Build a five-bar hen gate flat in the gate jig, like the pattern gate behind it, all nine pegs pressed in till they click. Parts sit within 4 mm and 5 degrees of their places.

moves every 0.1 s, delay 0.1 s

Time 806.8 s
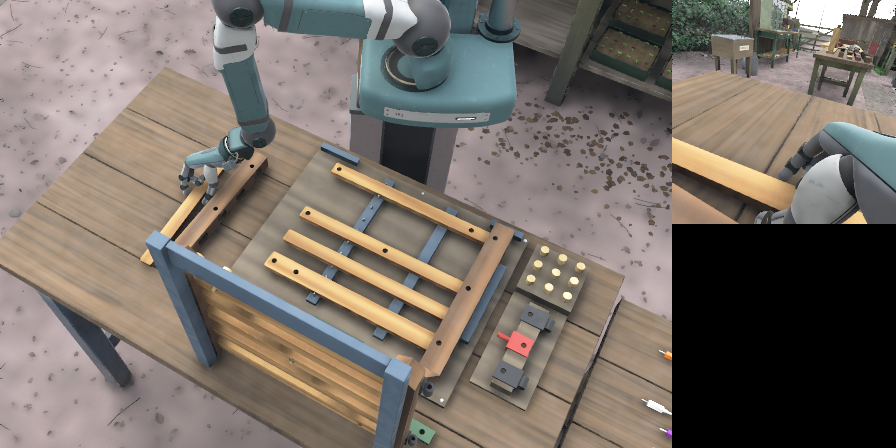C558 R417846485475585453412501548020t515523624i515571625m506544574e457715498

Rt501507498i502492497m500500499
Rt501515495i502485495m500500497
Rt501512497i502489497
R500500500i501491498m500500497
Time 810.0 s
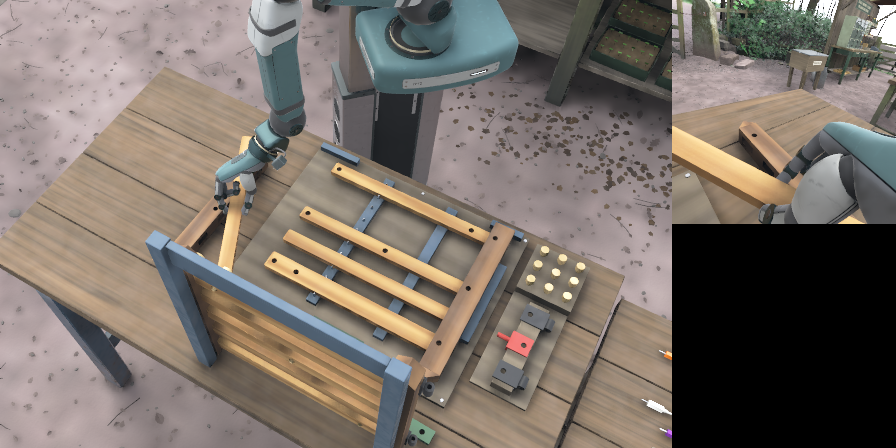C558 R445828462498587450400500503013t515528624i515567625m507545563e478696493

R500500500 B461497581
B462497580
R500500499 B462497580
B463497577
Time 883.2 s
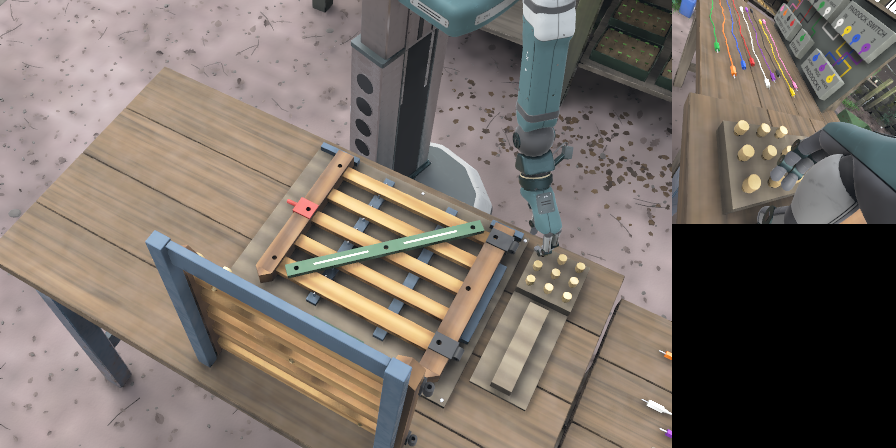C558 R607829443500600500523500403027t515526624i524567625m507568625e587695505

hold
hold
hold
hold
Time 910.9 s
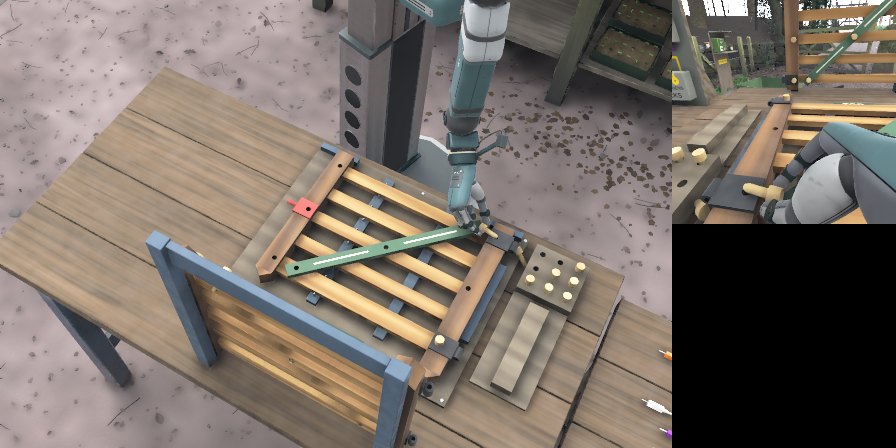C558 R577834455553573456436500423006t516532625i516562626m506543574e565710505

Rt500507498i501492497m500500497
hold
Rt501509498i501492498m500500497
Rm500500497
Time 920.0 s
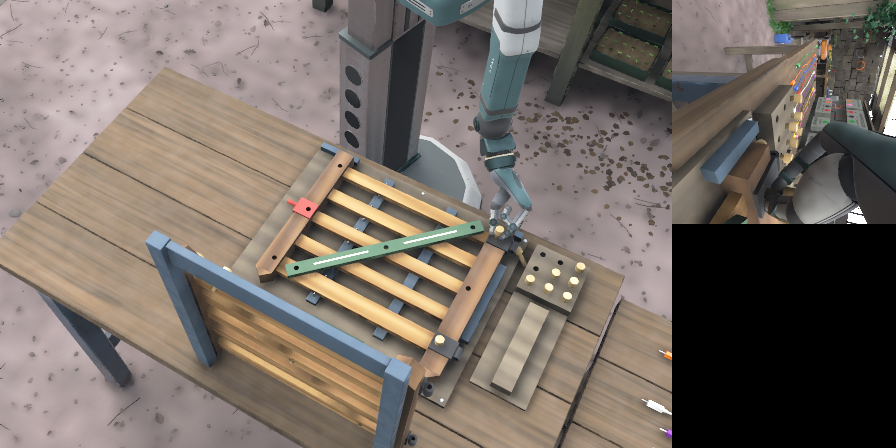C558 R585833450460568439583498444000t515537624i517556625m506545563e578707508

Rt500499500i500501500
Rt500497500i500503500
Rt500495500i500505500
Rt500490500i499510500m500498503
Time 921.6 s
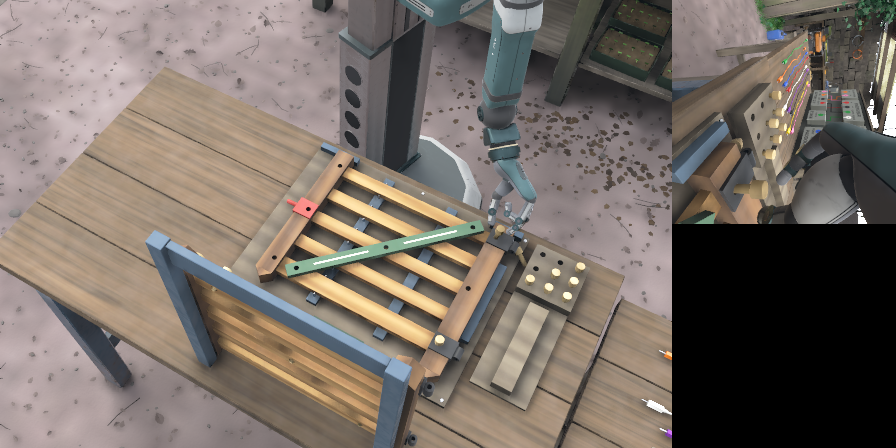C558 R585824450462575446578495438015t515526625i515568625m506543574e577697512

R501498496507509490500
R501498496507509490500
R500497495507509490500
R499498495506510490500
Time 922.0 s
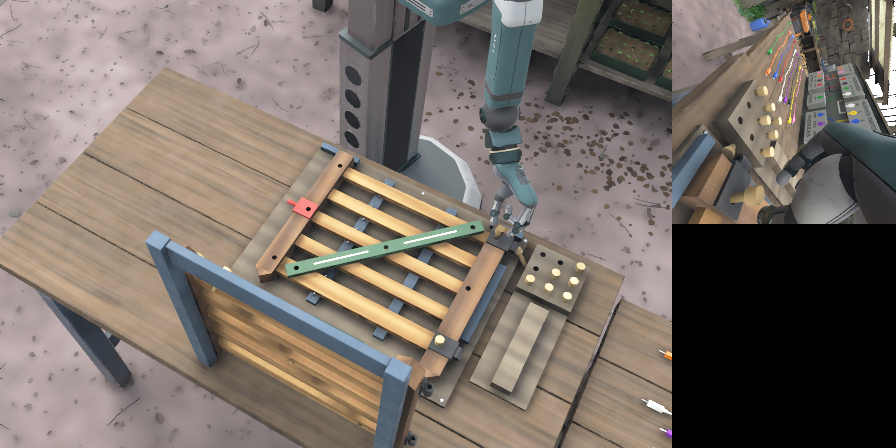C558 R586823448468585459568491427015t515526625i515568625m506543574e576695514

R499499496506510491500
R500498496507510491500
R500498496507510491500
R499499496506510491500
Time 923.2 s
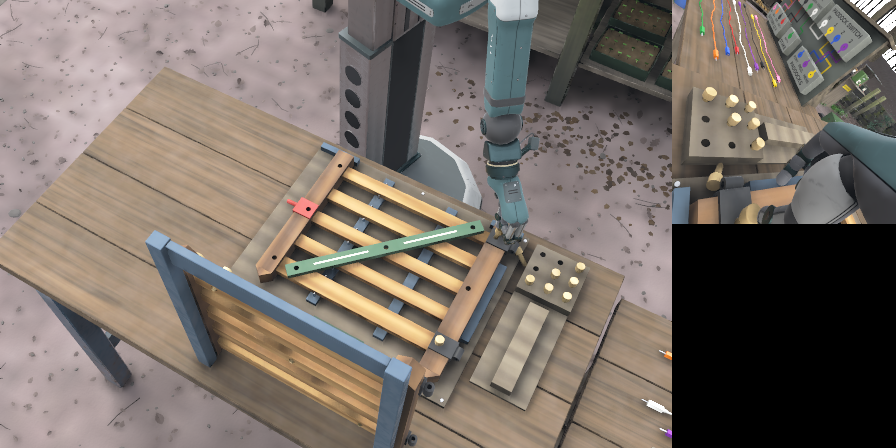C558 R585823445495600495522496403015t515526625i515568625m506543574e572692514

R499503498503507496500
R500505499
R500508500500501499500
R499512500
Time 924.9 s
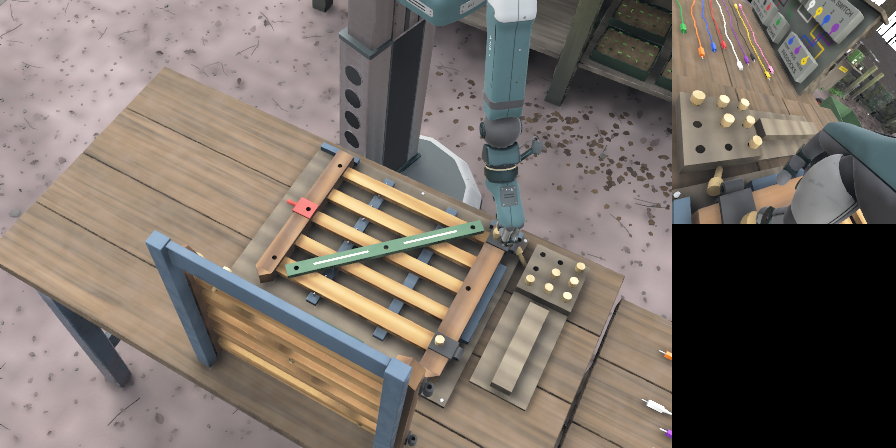C558 R585823444500600500513500401016t516525624i515568625m506543574e572693514

hold
R500506500
R500512500500499501500
R500514500
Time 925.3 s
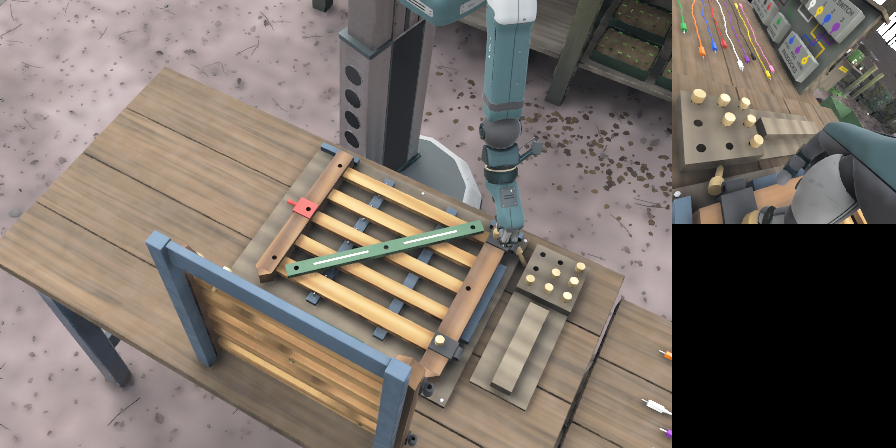C558 R585825444500600500514500401015t515526624i515568625m506543574e572694513

R500512500500500500500
R499513502
R499516501
R499517500t499498501
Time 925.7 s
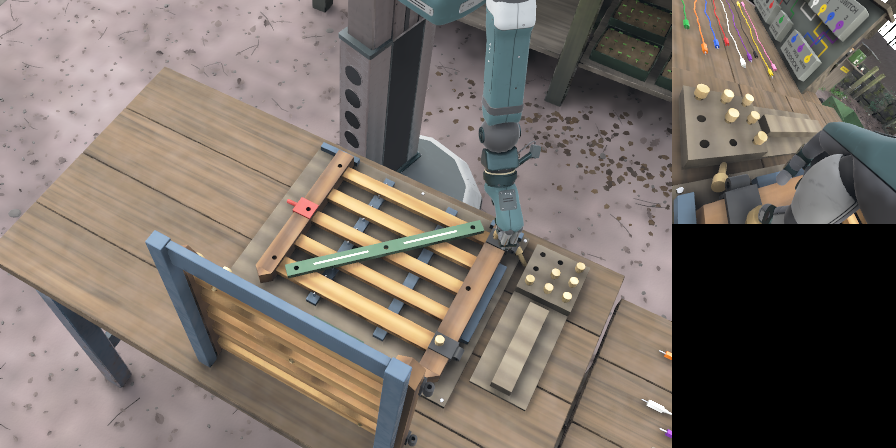C558 R585827444500600500514500401013t516528623i515568625m506543574e572696512

hold
Rt500498501
hold
hold
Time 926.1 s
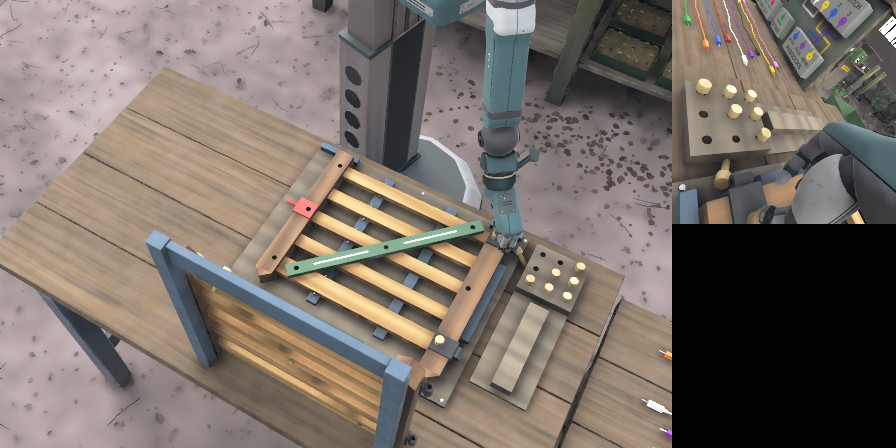C558 R585829444500600500514500401014t515527624i515568625m506543574e572698511

R500509501t500497501
R500512501
R499514501
R499516501t501497502
R499517501
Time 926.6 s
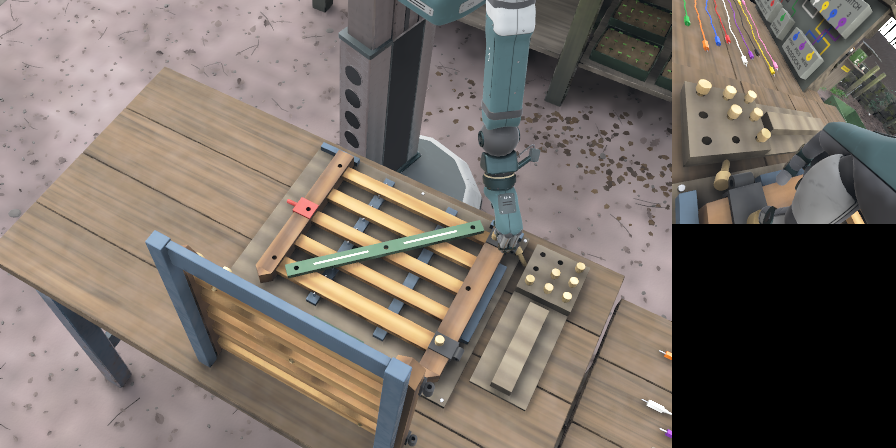C558 R585829444500600500514500401014t514526624i515568625m506543574e572698511

hold
hold
hold
R499509501
R499500501
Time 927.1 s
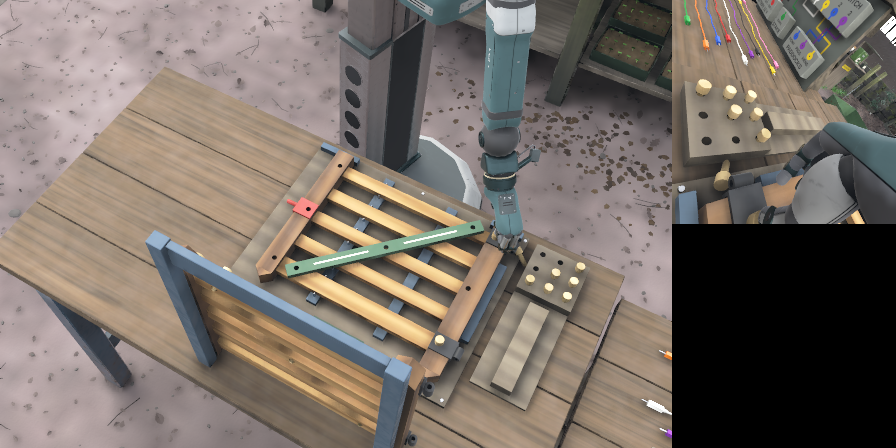C558 R585829444500600501514501401015t514526625i515568625m506543574e572698511

R499492500t502496501
R499486501
R499489501t500501499
hold
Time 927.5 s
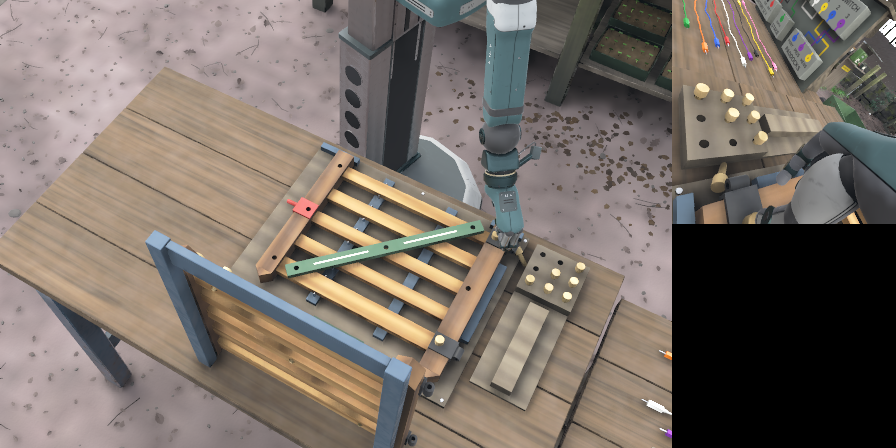C558 R585827444500600500514501401017t516524626i515568625m506543574e572695513

R500500499t499502499
hold
hold
Rt500496501i500505502m500500504
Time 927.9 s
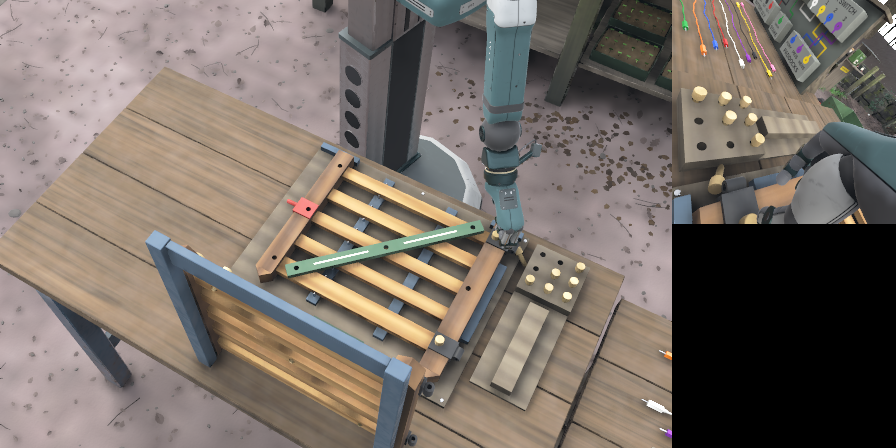C558 R585825444500600500514500401015t515525625i515568625m506543574e572695513

Rt500485502i500515502m499503520
Rt500472501i503525501m498524542
Rt500468498i507530498m498552545
Rt500476497i506523497m501559530
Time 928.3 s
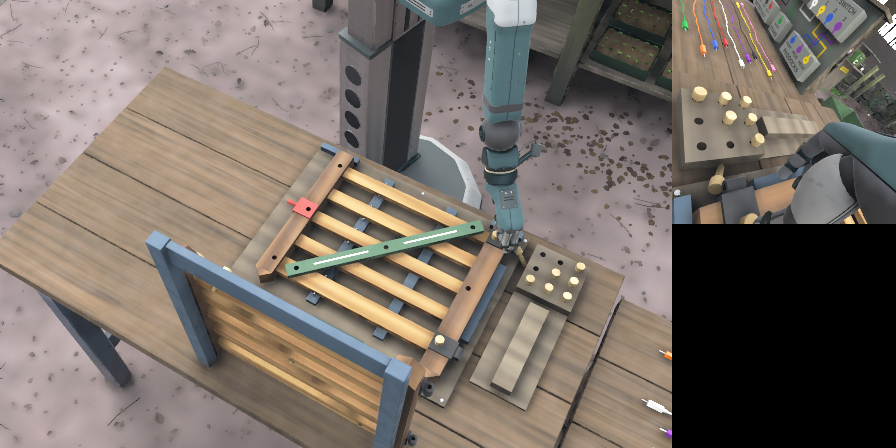C558 R585825444500600500514500401037t515512627i516583627m505546596e572695513

Rt500487497i506513497m502538509
Ri503504499m502519500
Rm501507499
R501500499t500503501i501496501m500496500
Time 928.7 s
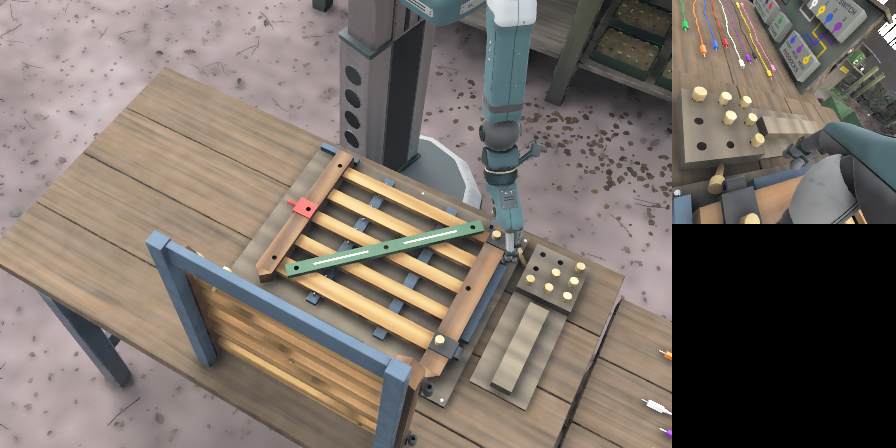C558 R585825444500600500514500401096t515488623i523605625m506602625e572695513

R506502491500499500500t500511501i500488501m500488500
R514503481500498500500t500516501i500487501m500488500
R522505470500497500500i500489500m500488500
R528506464500496500500t500511500i500491500m500488500
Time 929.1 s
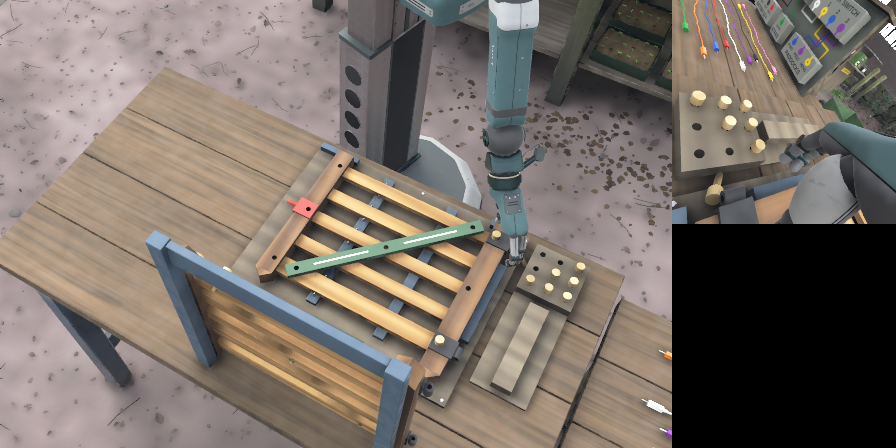C558 R588826440500600500516500401081t515498625i524594626m506595625e573697512

R527505468500497500500t500513500i500490500m500488500
R521504476500498500500t500514500i500490500m500488500
R512502486t500511500i500490500m500488500
R505500495t500510500i500489500m500488500
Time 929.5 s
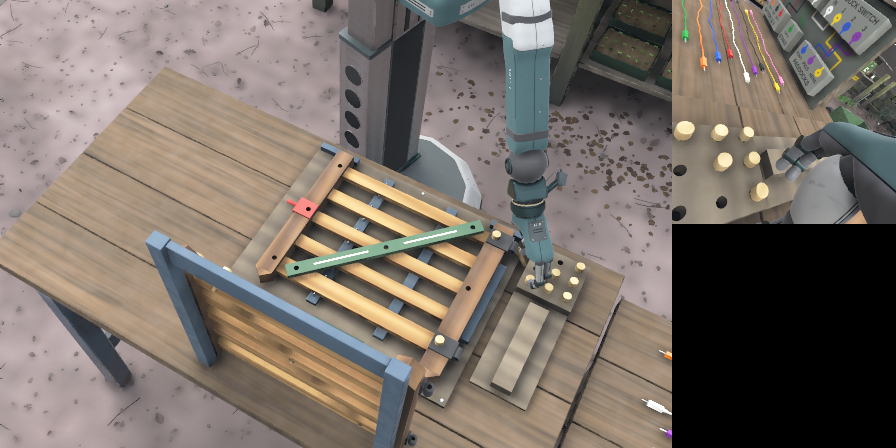C558 R598828426500600501520501402053t515513625i524582626m506581625e578706508

R501499499499500500500t500509500i500488500m500495500
Rt500502500i500493500m500495500
Rt500503500i500496500
R500501500t500503499i500496499m500497499
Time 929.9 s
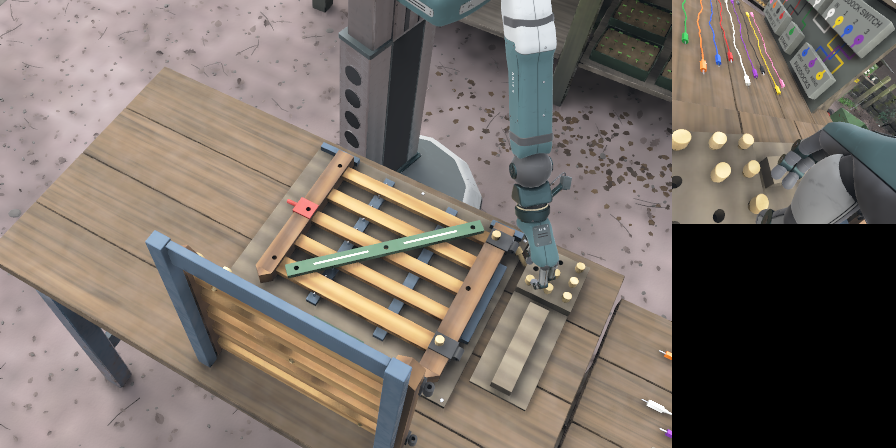C558 R600828425500600500521500402032t515523625i524569626m506570625e578708507

R500508500t500502500i500499500m500499500
R500517500t500502500
R500520500i500501500
R500517500
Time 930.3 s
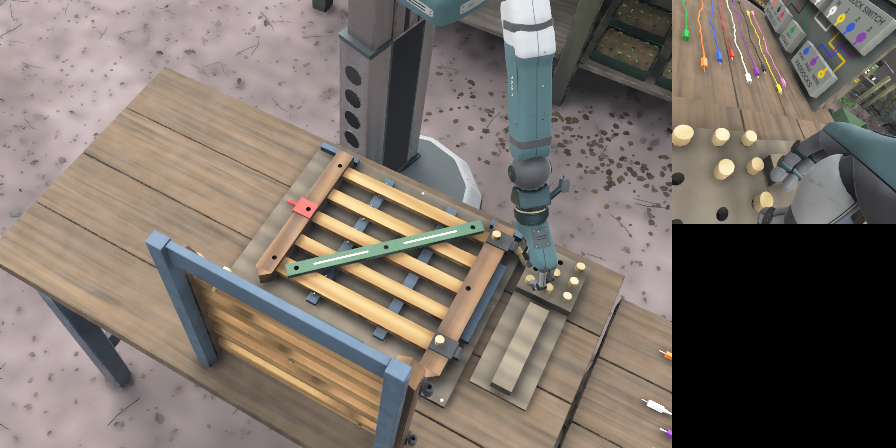C558 R600830425500600500521500402028t515525624i524567626m506568625e579710506

R500511501499500500500
hold
hold
hold
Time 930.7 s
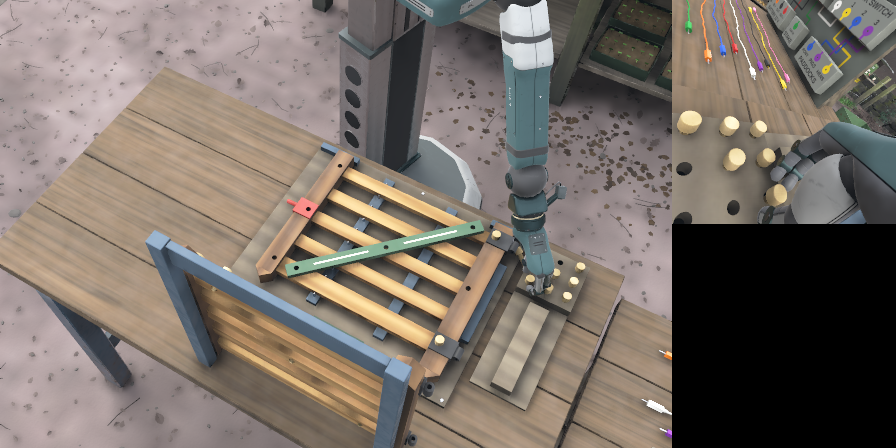C558 R600837425500600499521499402027t515526624i524568625m506568625e579714505

Rt500505500i500495500m500495500
hold
Rt500505500i500495500m500495500
Rt500504500i500496500m500496500
Rt500503499i500498499m500498499
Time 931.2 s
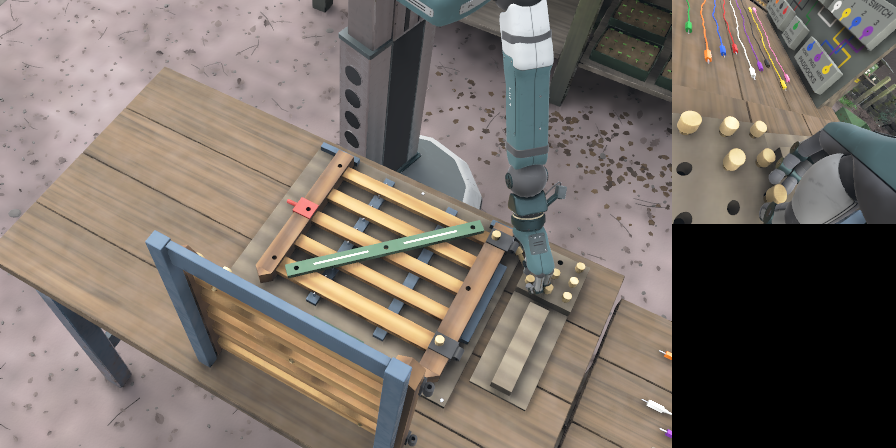C558 R600836425500600499521499402018t515530624i524563626m506563626e579714505

Rt500502500i500498500m500498500
Rt500503499i500498499m500498499
Rt500508498i499496499m500496499
Rt501512496i499494498m500494497
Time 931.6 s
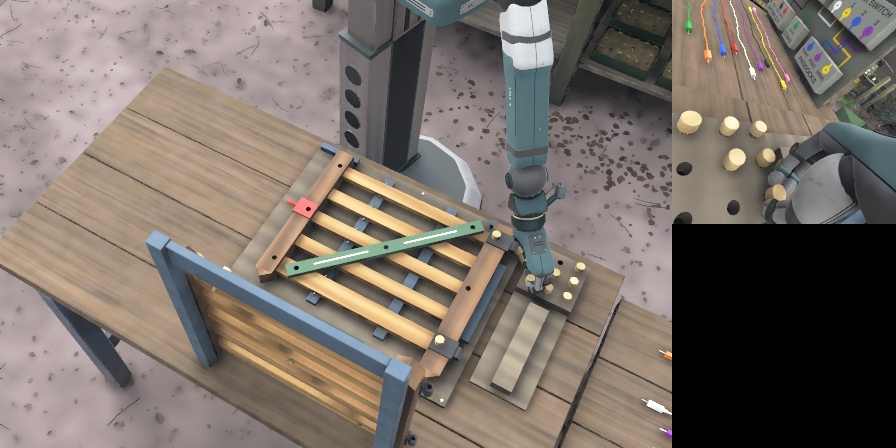C558 R600836425500600499521499402014t515532624i524561625m506561625e579714505

hold
hold
R496487501i499494498
R490474503500502500500
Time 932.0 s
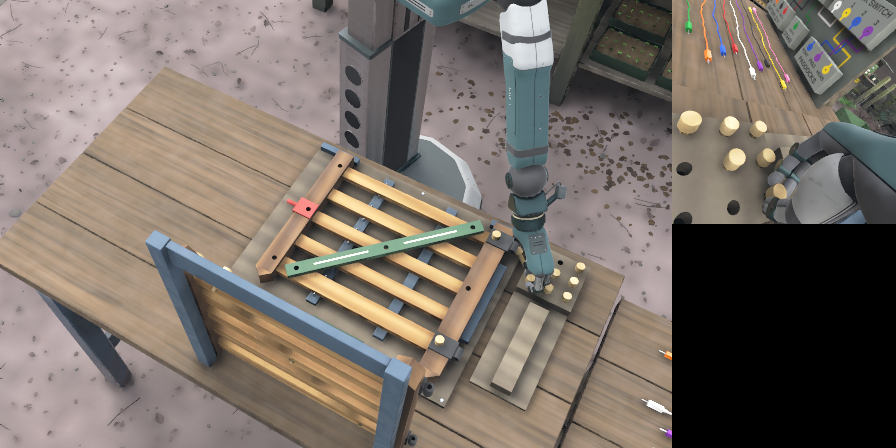C558 R600836425500600499521499402010t516535623i524560625m506560625e579714505

R472473508500505500500
R455480513501508500500
R445485516500509500500t500506498i499497499m500497499
R443488517500510500500t500507498i499496499m500496499
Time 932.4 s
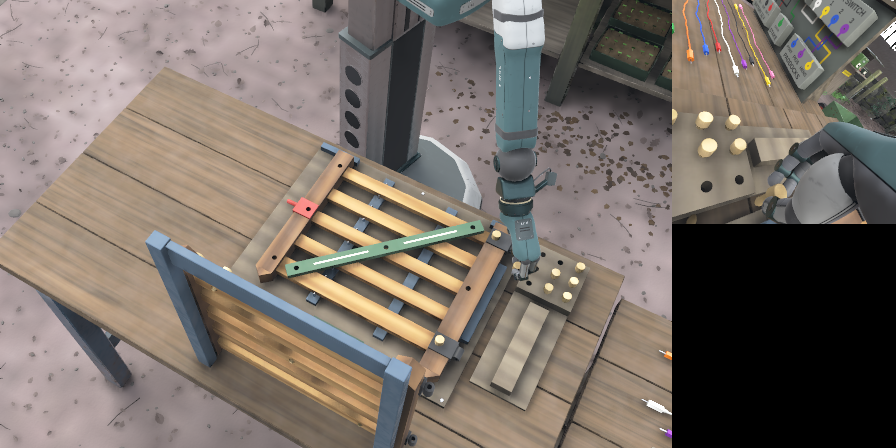C558 R591827428500600499516499401010t516535623i524559625m506560624e573703508

R442490519500510500500t500508498i499495499
R441491521501511500500t500510497m500495498
R442492522501511500500
R442492522500511501500
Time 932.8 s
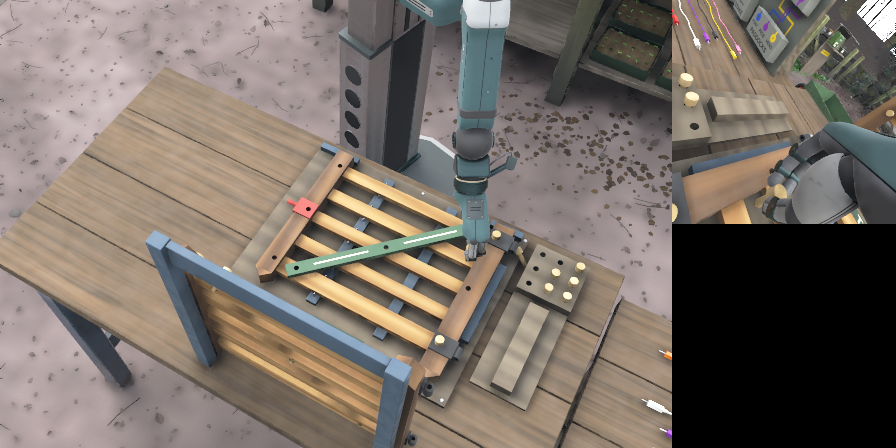C558 R564822437500600499498499400010t516535624i524559625m506560625e561694512

R441493522500511501500t500508498
R441494523501512500500i499497499
R441496523501512500500t500507498m500496498
R441498522500512501500t500506498m500497499
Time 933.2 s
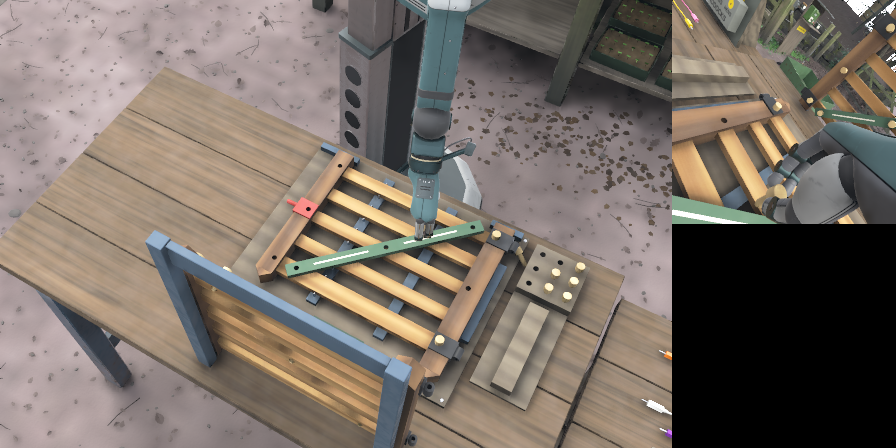C558 R540819447500600499481499402010t516534624i524559625m506560625e549689517

R441499522500513501500t500505498i500498499
R441501522500513500500
R440502522500513500500
R441503522500512501500t500509498i499496499m499495498
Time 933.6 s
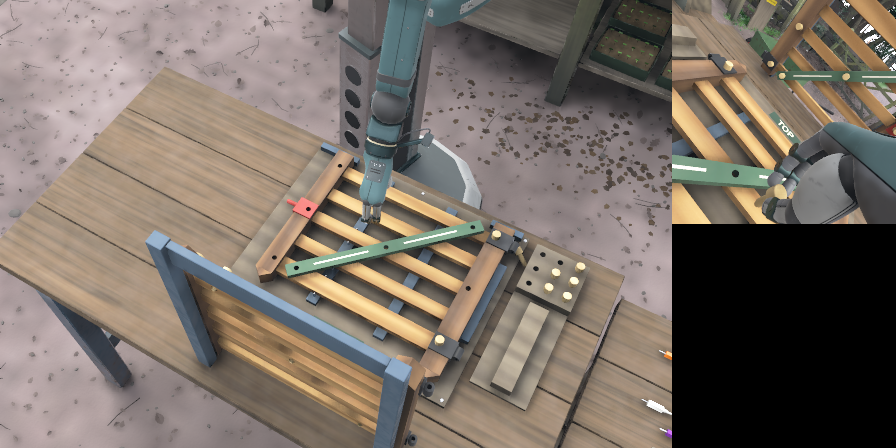C558 R515818456500600499463499407010t516534623i524559625m507560625e537687522

R442504523500512501500t500510497
R446505522500512500500i499495499m500494498
R455504518500510500500
R467503514501506500500
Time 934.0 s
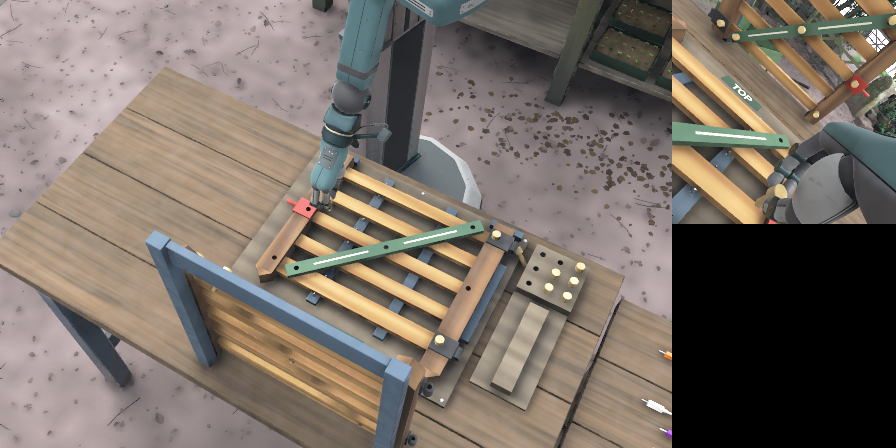C558 R491820465500600499446499416009t516535623i524559625m506560625e525689526

R483502508500503501500t500507498i499496499m500495498
Rt500505499i499497499m500496499
R498500501t500504499i499498499m500497499
Rt500503499i499499499m500498499
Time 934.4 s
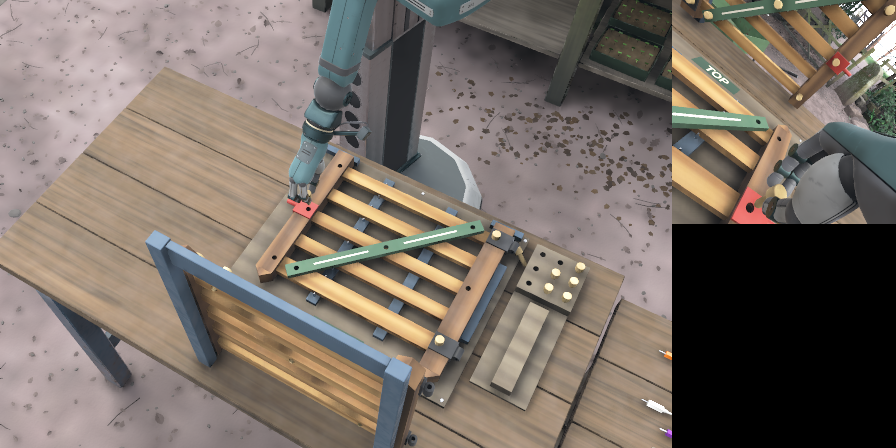C558 R483821469500600499441499419010t516535624i524559625m507560625e521691528

Rt500502500
Rt500501500i499500500m500499499
R501503500501499501500t500504499i500499500m500497499
R502508499502496502500t500506498i500498500
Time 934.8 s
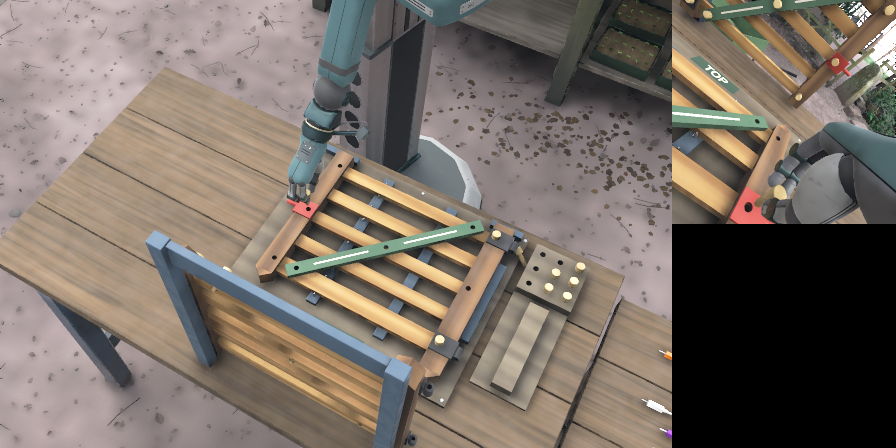C558 R482821469499600499441499419012t515533624i523559625m507560625e521691528

R502511498502495503500
R501509499t500505499
R501507499t500504499
R500507500t500503499
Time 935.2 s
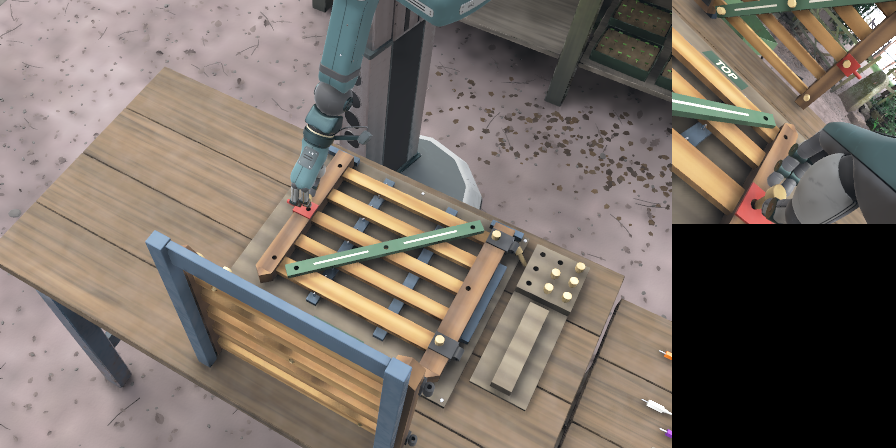C558 R483825469496600501446499416011t515534624i524559625m507560625e520693526

R500509500t500502499i500499499m500498499
R500512500t500502500
R501510500
Rt501507499i499498500m499497499
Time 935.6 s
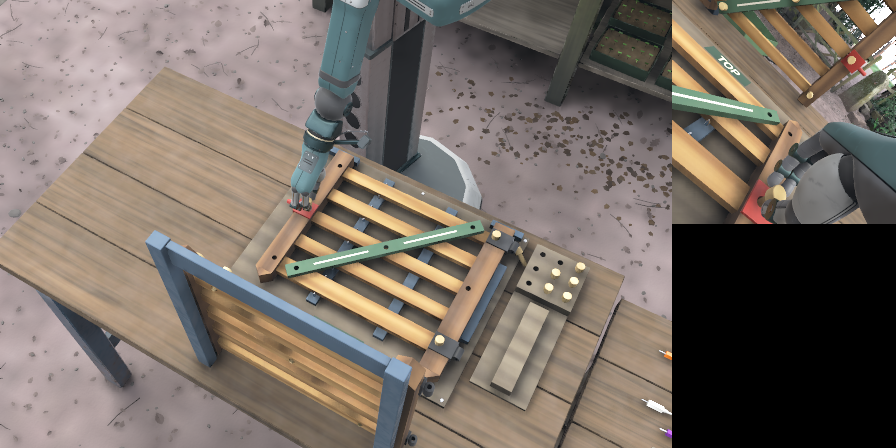C558 R483829469496600501446499416012t515533624i524559625m507560625e519697525

R500500500t501510497i499497499m499496498
Rt501507498m500497499
R500500500t501504498i500498499m500498499
Rt500502500i500499500m500499500
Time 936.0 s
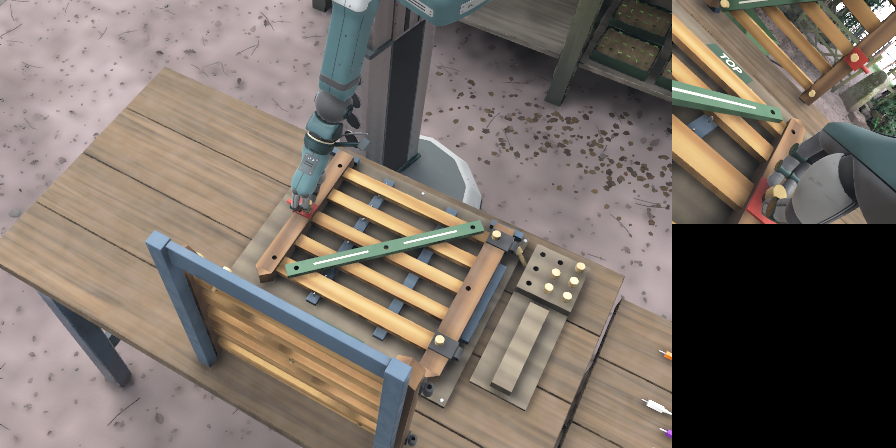C558 R483830469496600501446499416010t516534624i524559625m506560625e519698524

Rt499500500i500500501m499500500
Rt500498500i500502500m500502500
Rt500496500i500504500m500504500
Rt500493500i500508500m500508500
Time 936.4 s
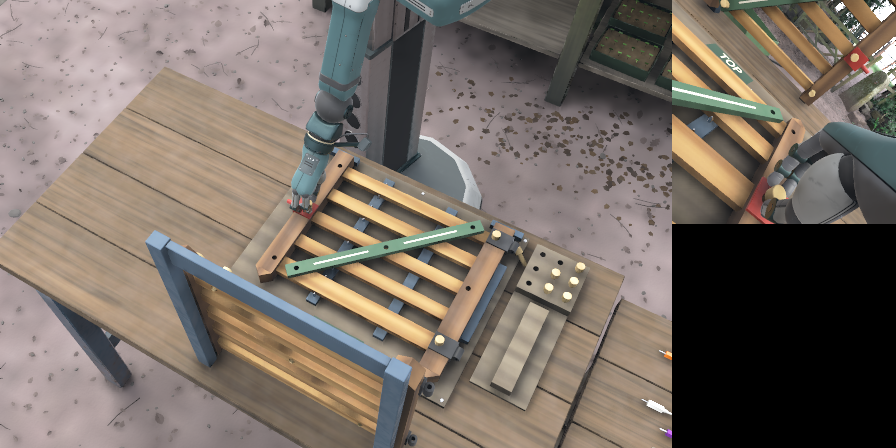C558 R483830469496600501446499416013t515532624i524560626m506561625e519698524

Rm500506500
hold
Rt500499500
hold
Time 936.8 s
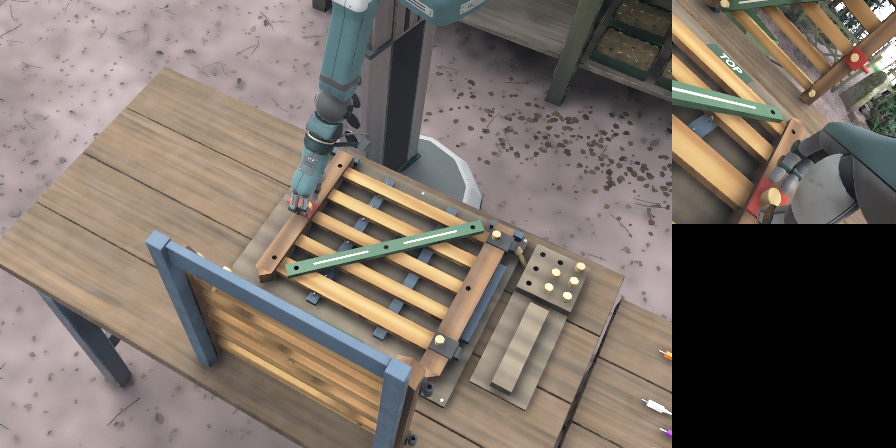C558 R483830469496600501446499416027t515526624i524568626m506568625e519698524

hold
R500495500
R500486500
R496484496500501499500
R490491488500504497500
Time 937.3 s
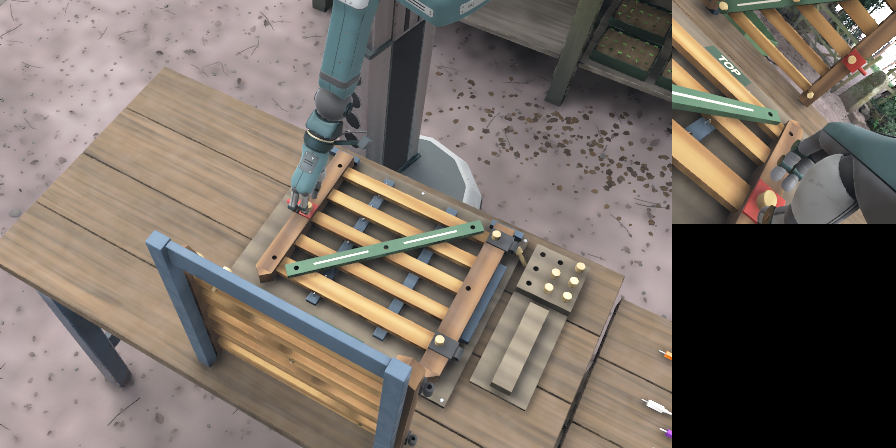C558 R483828469496600501446499416027t515526624i524568626m506568625e519695525

R489500486499505496500
R494507492
R498510498
R500513500
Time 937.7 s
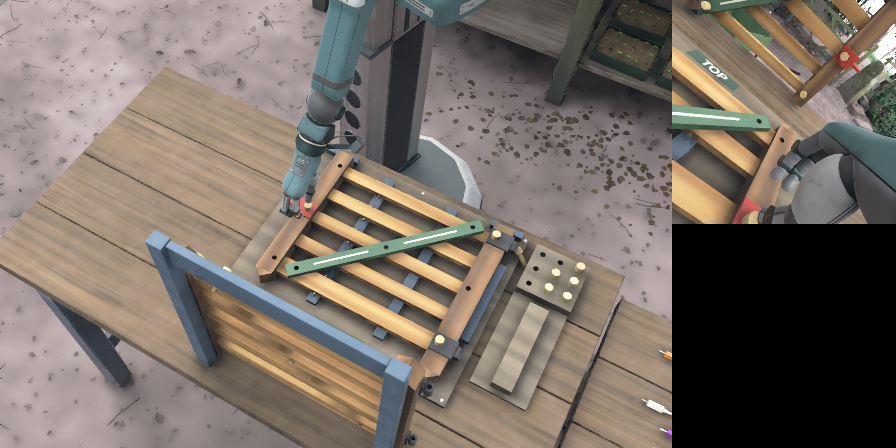C558 R480826464500600500441500419027t515526624i524568626m506568625e519697525

R500514500
R500514500
R501516501
R500517501
